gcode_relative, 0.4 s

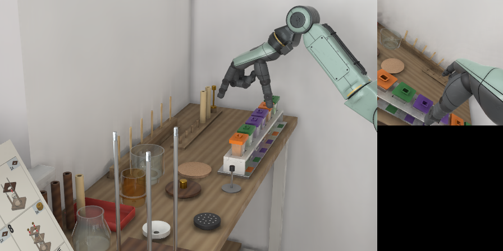R 432 286 149, 5 5 -100, 64 76 7, 83, tips 20 -13 147, 20 125 148, 8 52 89, -14 48 79. Base. Camera -1054 955 681, 88 -30 -35, -32 -95 1

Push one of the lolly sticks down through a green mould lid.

G91 G1 X11.4 Y6.7 Z-0.6 A0.4 B-0.3 C0.0 S66.0
M100 (thumb) -0.4 12.0 0.9
M100 (index) 0.0 -13.2 0.8
